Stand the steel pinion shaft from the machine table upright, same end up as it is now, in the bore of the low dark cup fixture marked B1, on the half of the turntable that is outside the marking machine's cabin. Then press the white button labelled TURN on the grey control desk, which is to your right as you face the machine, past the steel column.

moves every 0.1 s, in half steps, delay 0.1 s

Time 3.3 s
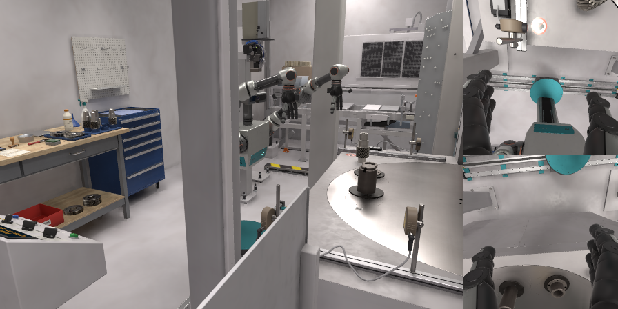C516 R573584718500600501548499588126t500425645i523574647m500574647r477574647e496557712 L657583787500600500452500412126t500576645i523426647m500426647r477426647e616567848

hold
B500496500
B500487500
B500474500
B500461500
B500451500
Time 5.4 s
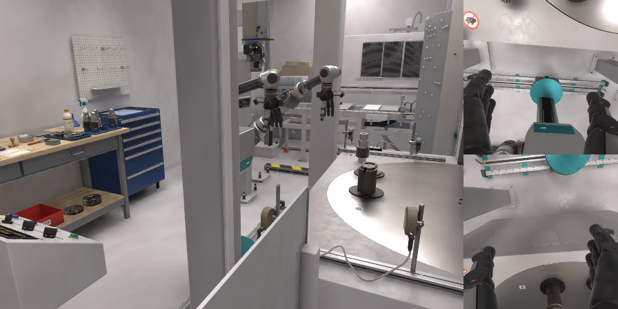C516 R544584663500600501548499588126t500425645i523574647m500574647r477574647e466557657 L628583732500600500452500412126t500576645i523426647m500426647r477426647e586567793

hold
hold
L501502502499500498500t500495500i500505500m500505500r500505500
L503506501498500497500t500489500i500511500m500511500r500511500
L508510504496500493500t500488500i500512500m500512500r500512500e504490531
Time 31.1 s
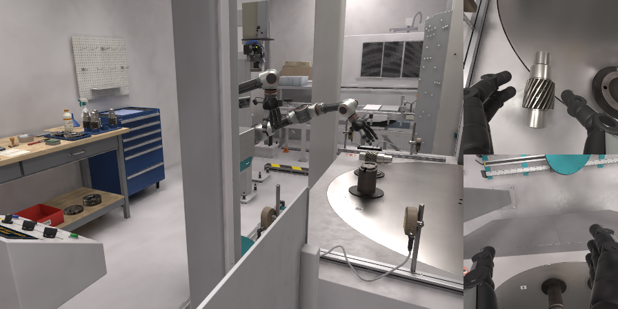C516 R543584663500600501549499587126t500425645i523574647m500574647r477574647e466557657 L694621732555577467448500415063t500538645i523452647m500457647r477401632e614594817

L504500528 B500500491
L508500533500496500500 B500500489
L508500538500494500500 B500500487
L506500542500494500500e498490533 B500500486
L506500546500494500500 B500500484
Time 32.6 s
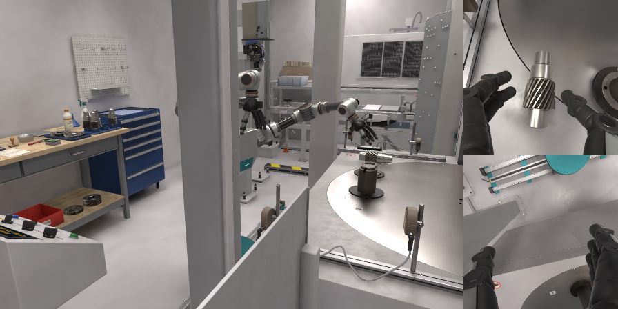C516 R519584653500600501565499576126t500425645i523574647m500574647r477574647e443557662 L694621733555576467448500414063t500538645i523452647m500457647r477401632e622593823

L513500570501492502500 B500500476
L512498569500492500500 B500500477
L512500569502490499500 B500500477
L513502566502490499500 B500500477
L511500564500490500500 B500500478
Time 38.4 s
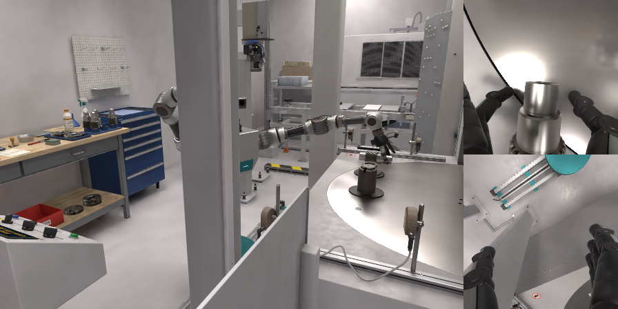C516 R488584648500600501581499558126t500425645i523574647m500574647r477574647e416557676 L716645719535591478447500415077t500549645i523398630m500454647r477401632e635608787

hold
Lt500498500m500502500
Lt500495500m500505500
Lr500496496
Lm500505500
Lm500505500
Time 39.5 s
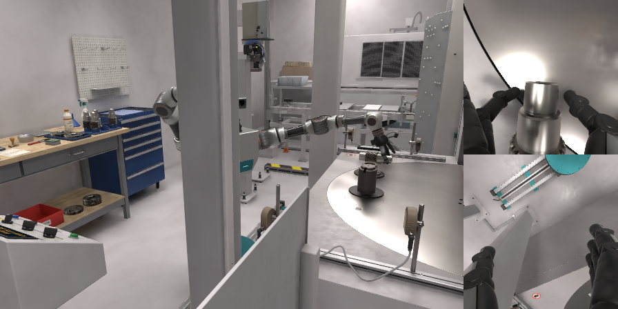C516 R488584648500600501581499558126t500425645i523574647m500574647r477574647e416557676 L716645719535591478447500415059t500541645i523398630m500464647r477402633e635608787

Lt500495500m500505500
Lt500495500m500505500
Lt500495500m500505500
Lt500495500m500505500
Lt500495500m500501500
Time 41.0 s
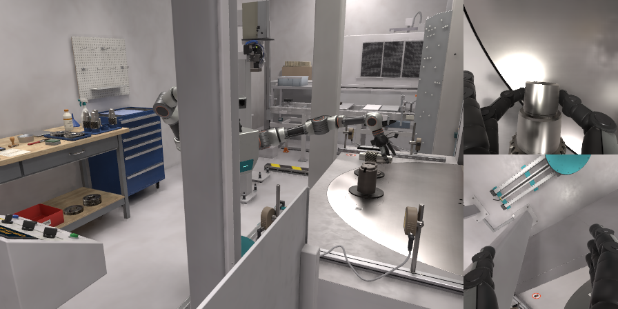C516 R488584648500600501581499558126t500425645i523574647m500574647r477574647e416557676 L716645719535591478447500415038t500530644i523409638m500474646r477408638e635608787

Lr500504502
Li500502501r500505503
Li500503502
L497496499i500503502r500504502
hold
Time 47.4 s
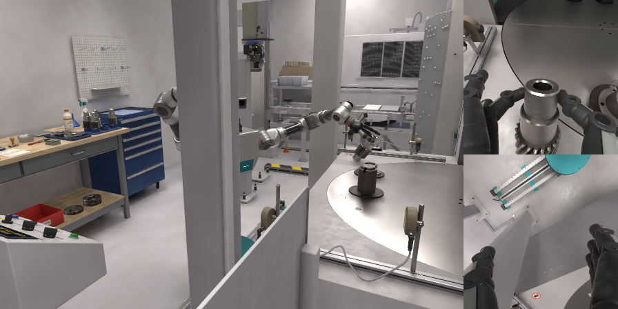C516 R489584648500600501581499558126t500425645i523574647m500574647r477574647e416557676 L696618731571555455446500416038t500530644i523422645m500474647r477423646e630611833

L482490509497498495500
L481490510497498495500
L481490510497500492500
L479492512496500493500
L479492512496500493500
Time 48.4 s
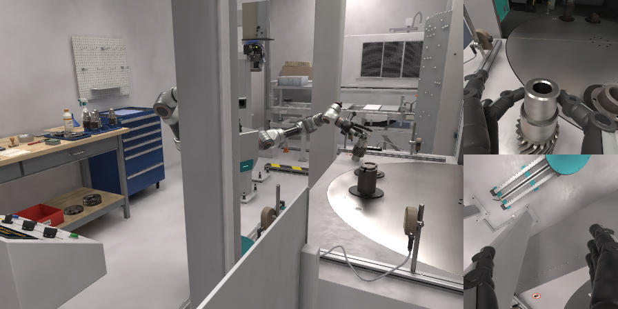C516 R488584648500600501581499558126t500425645i523574647m500574647r477574647e416557676 L687615737577541451446500416038t500530644i523422645m500474647r477423646e628621843

L482498512496498493500
L481500510496500493500
L481500510496500493500
L485500510498500494500
L487502509497500495500
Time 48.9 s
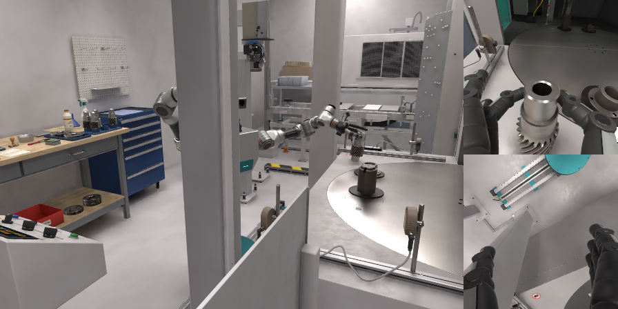C516 R488584648500600501581499558126t500425645i523574647m500574647r477574647e416557676 L681614741580532450447500415038t500529644i523422645m500474647r477423646e626627847

L488502508497498495500t500478493m500537483
L490502507498498497500
L493502504498500497500
L495502503
L497500502499500498500
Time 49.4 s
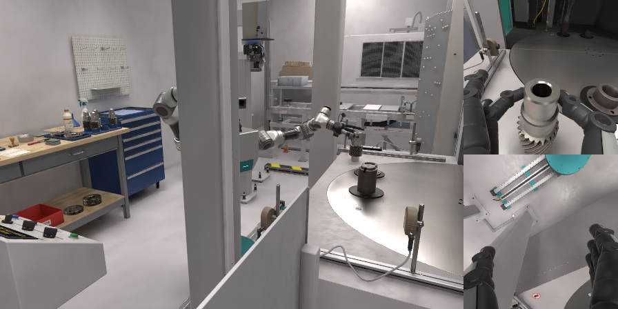C516 R488584648500600501581499558126t500425645i523574647m500574647r477574647e416557676 L678614743582527449447500415038t500529644i523422645m500474646r477423646e625631850

L498500501
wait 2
L499502498t500483496m500528489
L497502499t500494499m500510498
Lt500501500m500500501
Lt500501500m500499500
Lt500502500m500499500
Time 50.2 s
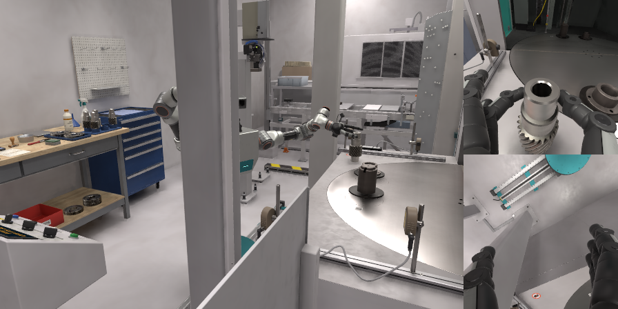C516 R488584648500600501581499558126t500425645i523574647m500574647r477574647e416557676 L677615744582526448447500415040t500530645i523422645m500472647r477423646e624632851

Lt500502500m500499499
Lt500506500i500495498m500494499r500495498
Lt500511500i500486492m500488499r500486492
Lt500516500i500485491m500484499r500485491
Lt500514500i500487491m500487500r500487492
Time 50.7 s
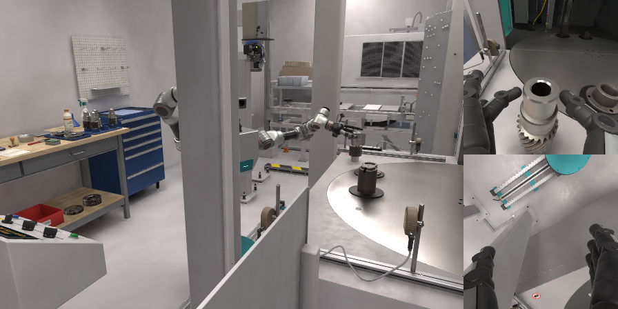C516 R488584648500600501581499558126t500425645i523574647m500574647r477574647e416557676 L677615743582526449447500415057t500538645i523414641m500463647r477415642e624632850

Lt500509500i500488491r500488491
Li500491493r500490493
Lr500493494
Li500496497
Lr500498498
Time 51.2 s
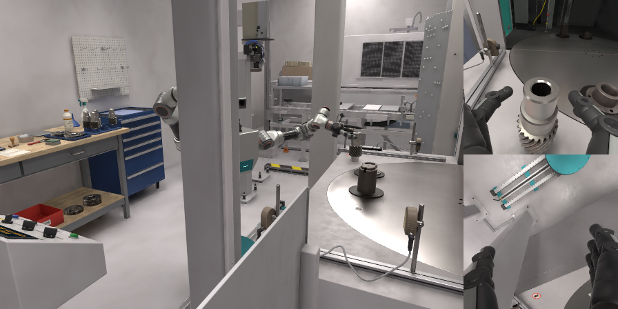C516 R488584648500600501581499558126t500425645i523574647m500574647r477574647e416557676 L677615743582526449447500415078t500548645i523399631m500453647r477399631e624632850

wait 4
L501502502
hold
hold
hold
L501500497
L498500494 B500500502
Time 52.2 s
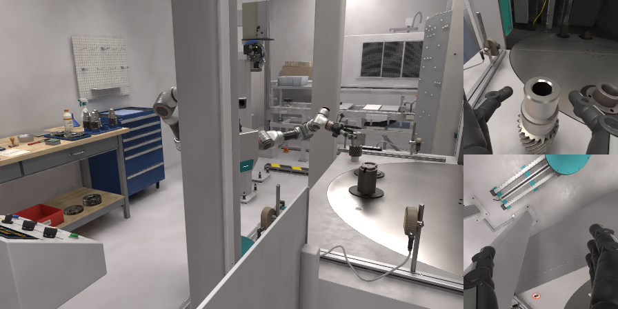C516 R488584648500600501581499558126t500425645i523574647m500574647r477574647e416557676 L677615744582526449447500415078t500549645i523397629m500453647r477398629e624633851

L499500491 B500500503
L498500487500502500500 B500500505
L498500482500504500500 B500500506
L496500479500504500500 B500500508
L495500474500504500500 B500500510
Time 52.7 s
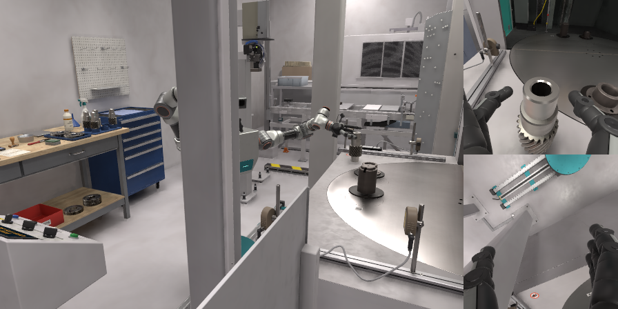C516 R490584648500600501581499559126t500425645i523574647m500574647r477574647e417557675 L677615743582526449447500415078t500549645i523397629m500453647r477398629e624630851

L495500470500504500500 B500500511
L494500466500506500500 B500500512
L493500461500506500500 B500500514
L492500459500506500500 B500500516
L493500457500506500500 B500500517
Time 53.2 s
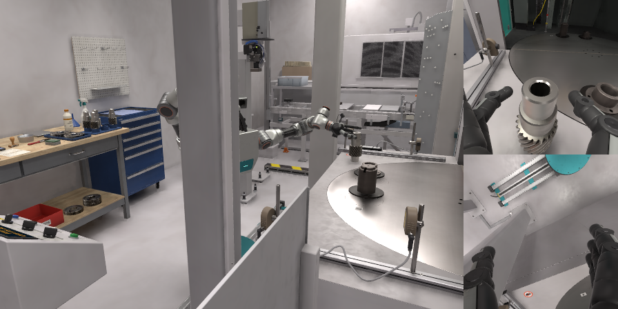C516 R496584648500600501578499563126t500425645i523574647m500574647r477574647e422557672 L677615743582526449447500415078t500549645i523397629m500453647r477398629e623624853

L492500452500508500500 B500500517
L491500451500508500500 B500500518
L490500449500508500500e511464469 B500500520
L490500444500508500500 B500500521
L489500443500510500500 B500500521
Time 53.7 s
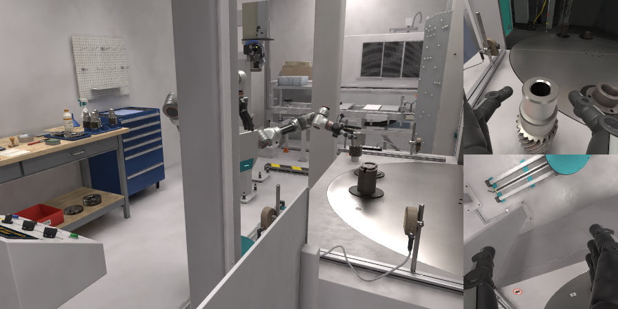C516 R505584650500600501573499568126t500425645i523574647m500574647r477574647e429557668 L677615743582526449447500415078t500549645i523397629m500453647r477398629e621616855

L490500442500510500500 B500500522
L489498440500508500500 B500500523
L488500438500510500500 B500500523
L488500438500510500500e510466457 B500500523
L489500436500510500500 B500500524
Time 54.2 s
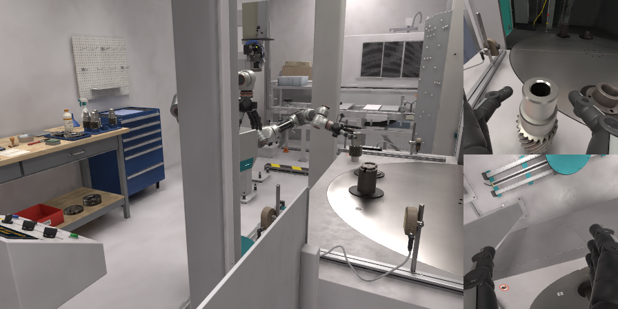C516 R515584652500600501567499574126t500425645i523574647m500574647r477574647e439557664 L677615743582526449447500415078t500549645i523397629m500453647r477398629e618607856

L489500436500510500500 B500500524
L489500436500510500500 B500500524
L488500438500510500500 B500500524
L488500438500510500500 B500500524
L488500438500510500500 B500500524
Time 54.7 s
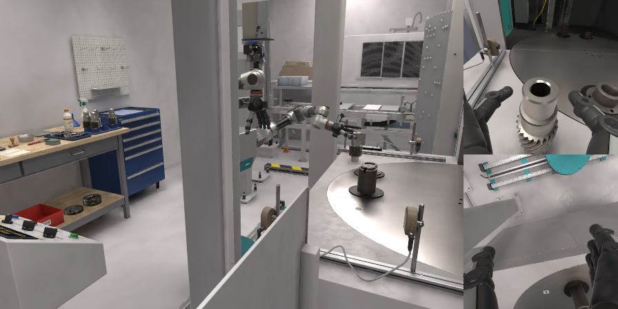C516 R527584655500600501560499580126t500425645i523574647m500574647r477574647e449557661 L677615743582526449447501415078t500549645i523397629m500453647r477398629e614600855

L490500437500510500500e511480455 B500500523
L489500440500510500500e509480456 B500500522
L490500442499508498500e510484457 B500500522
L490500444499508498500 B500500522
L491500446500508500500 B500500521
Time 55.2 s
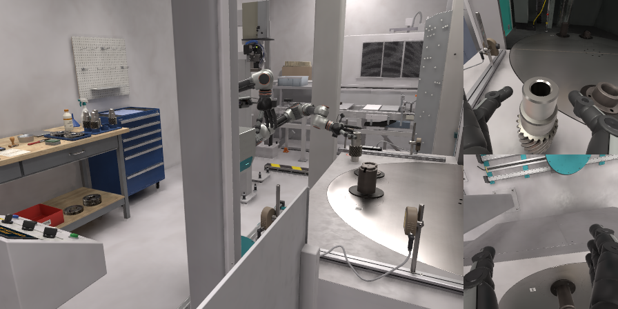C516 R537584660500600501553499585126t500425645i523574647m500574647r477574647e460557658 L677615743582526449447501415078t500549645i523397629m500453647r477398629e611595854

L490500449500508500500 B500500519
L491498451500508500500 B500500518
L491500453500508500500 B500500517
L494500458500506500500 B500500516
L495500463500506500500 B500500515
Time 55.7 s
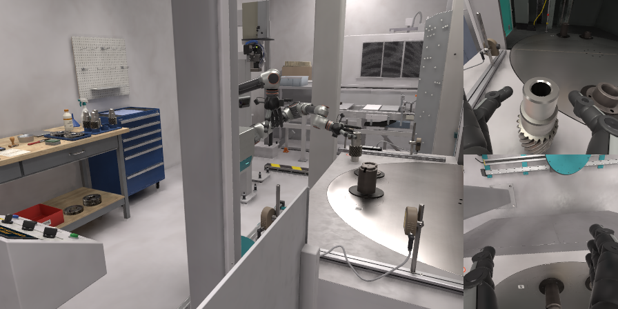C516 R546584664500600501546499589126t500425645i523574647m500574647r477574647e468557657 L677615743582526449447501415078t500549645i523397629m500453647r477398629e608593854

L493500464500506500500e504490473 B500500514
L493500468500506500500 B500500512
L493500471 B500500511
L496502476500504500500 B500500509
L498500479 B500500508
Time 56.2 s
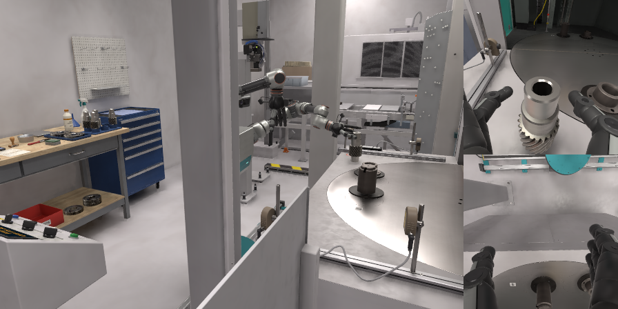C516 R551584668500600501542499591126t500425645i523574647m500574647r477574647e474557656 L677615744582526449447501415078t500549645i523397629m500453647r477398629e606592853

L497498485500502500500 B500500506
L498498489500502500500 B500500504
L497500492 B500500503
hold
hold
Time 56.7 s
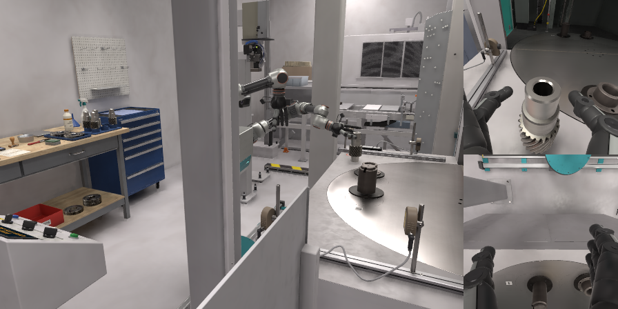C516 R553584669500600501540499592126t500425645i523574647m500574647r477574647e477557656 L677615744582526449447501415078t500549645i523397629m500453647r477398629e605592853

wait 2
R500494500
R500488500e500488500 L500502500e503494501
R500482500e499480498 Le504488499
R500478500e499474498 Le507486500
R500474500e500472500 Le507486500
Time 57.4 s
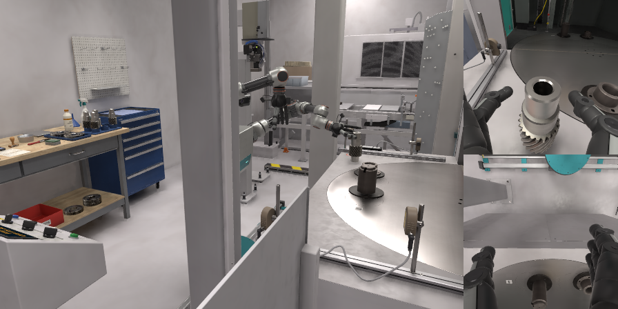C516 R554581669500600501540499592126t500425645i523574647m500574647r477574647e477554656 L677615744582526449447501415078t500549645i523397629m500453647r477398629e605590853

R498468501e500468500 Le507482500
R498464501e500464500 Le507480500
R500460500e500460500 Le509480499
R500460500e500458500 Le509480499
R500460500e500458500 Le509480499
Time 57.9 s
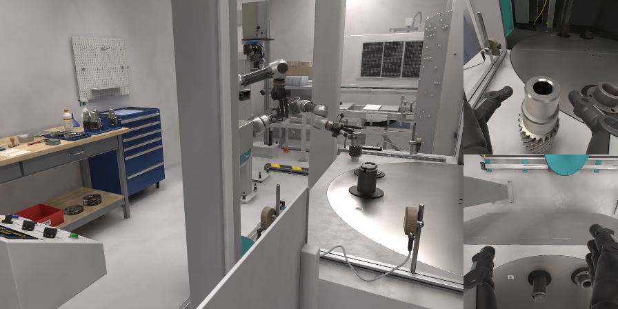C516 R553572669500600501540499592126t500425645i523574647m500574647r477574647e477545656 L677615744582526449447501415078t500549645i523397629m500453647r477398629e607585853

R500460500e500460500 Le509480499
R500460500e500460500 Le509480499
R500462500e500460500 Le508480497
R500466500e500464500 Le508482497
R500470500e500468500 Le506484498
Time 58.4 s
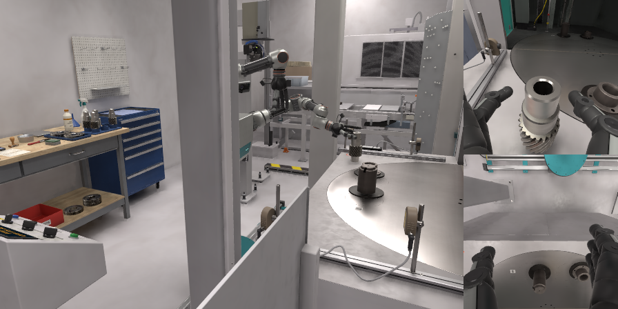C516 R553561669500600501540499592126t500425645i523574647m500574647r477574647e477534656 L677615744582526449447501415078t500549645i523397629m500453647r477398629e610580853

R500474500e502474499 L500500500e504488499
R500478500e502480499 L500498500e504490499
R500484500e500486500 Le503492501
R500492500e500490500
hold
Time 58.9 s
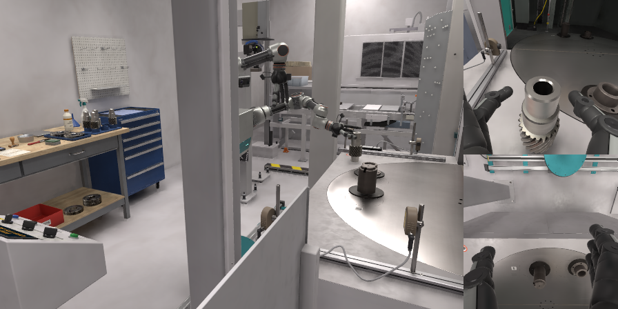C516 R553554669500600501540499592126t500425645i523574647m500574647r477574647e477527656 L677615744582526449447501415078t500549645i523397629m500453647r477398629e611577852

hold
hold
hold
R502500503499498498500t500504500i500496500m500496500r500496500 L500498500500502500500
R503504505499496496500t500510500i500490500m500490500r500490500 L500498500501502502500
R507510510499494491500t500511500i500489500m500489500r500489500 L501500502502504503500
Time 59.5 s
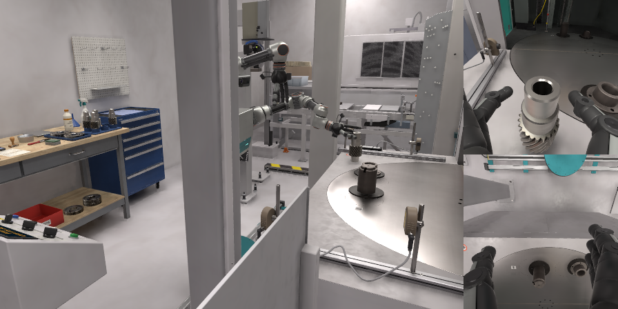C516 R554554670500600501539499592126t500427645i523571647m500571647r477571647e477526656 L677615744582526449447501415078t500549645i523397629m500453647r477398629e611576852

R509512513498492489500t500510499i500489499m500489499r500489499 L500500500502508503500
R512516518497488485500t500507499i500496499m500496499r500496499 L499500503505510504500
R514520522498486482500t500500499i500497500m500497500r500497500 L499500503506512506500
R517522525497484481500t500499500i500499500m500499500r500499500 L500500500504514507500
R518524527496482479500t500501500e491520475 L501500502504514507500
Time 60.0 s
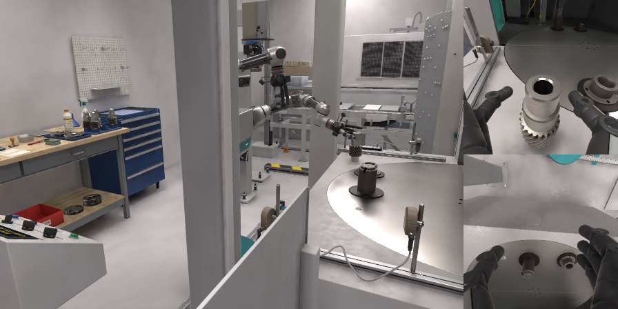C516 R557559674513599499529497596104t500437645i523559647m500559647r477559647e473528654 L676615744576532443440502420078t500549645i523397629m500453647r477398629e610574854

R519524526497482478500t500501500i500499500m500499500r500499500e496530464 L499502503507514507500
R518526524497482478500t500507501i500496500m500496500r500496500e493526468 L501500502507514507500
R517526525497482478500t500502500i500499500m500499500r500499500 L500500500506516508500
R518524527497482478500i500501500m500501500r500501500 L501498502504516507500e490476499
R517522525498484479500i500502500m500502500r500502500 L499500503504514507500e493484500
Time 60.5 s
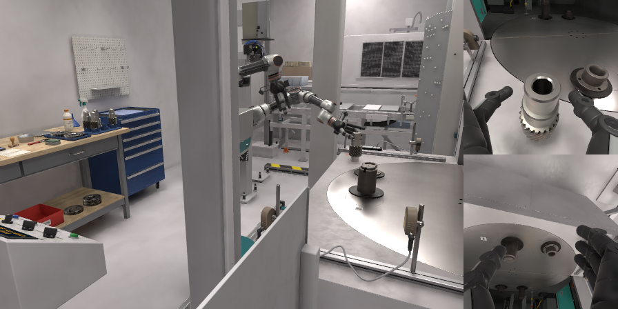C516 R563566681534594499511497599098t500441645i523557647m500557647r477557647e471533647 L676616744565540435429501429078t500549645i523397629m500453647r477398629e607568855

R517522522497486481500 L502500503504512507500
R514518517497486485500 L503498501503510505500e501504504
R510514515498488487500 L502498499502508503500
R508510512499492491500 L501500502501506502500
R506506508501496494500 L499500503501504502500
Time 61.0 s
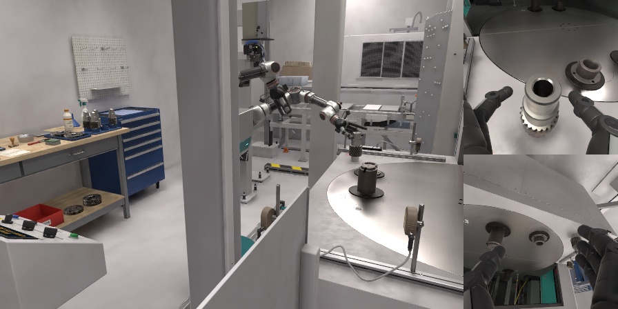C516 R567571687548588501499499600100t500440645i523558647m500558647r477558647e469536644 L677615745557545431423500436078t500549645i523397629m500453647r477398629e607567856

R502504503501498497500
L499500498500502500500
hold
hold
hold
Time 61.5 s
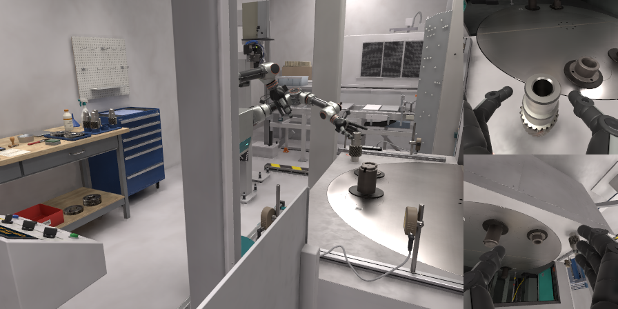C516 R567571687549587502497499600100t500440645i523558647m500558647r477558647e469537643 L677615745556546431422500438078t500549645i523397629m500453647r477398629e607570857

R499498498
R497496495503500498500 L500500500
R496494491504498495500e481508493
R493490486507496493500e471508495
R488484482511496491500e461512492 L500500500
R486482476512496490500e456520488
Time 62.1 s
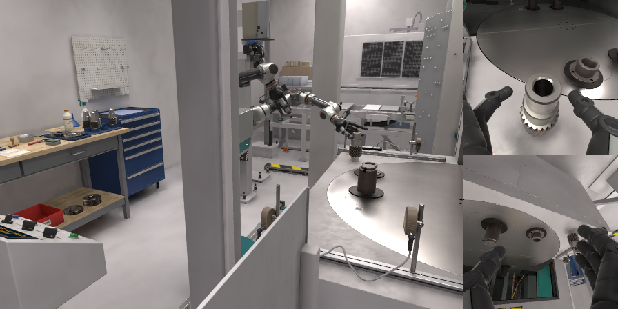C516 R566570686552585506496496600100t500440645i523558647m500558647r477558647e465538642 L677615745556545430422500438078t500549645i523397629m500453647r477398629e607570857

R484480472514494486500e451526487
R485476469517492482500e442532485
R482472466519492478500e438540483
R480468463523492473500e436550480
R481464460524492467500e438558479
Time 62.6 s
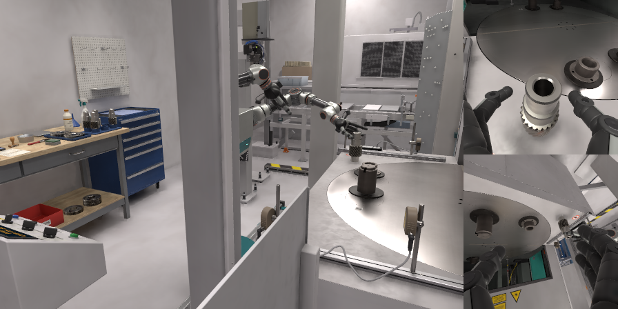C516 R562564678563574521488483598100t500440645i523558647m500558647r477558647e451546638 L677615745556545430422500438078t500549645i523397629m500453647r477398629e607571857

R481464457525492465500e441568476
R484464453527492461500e447578475
R486462449527492458500e456586474
R489462447528494455500e470592472
R496468447530496454500e481594472
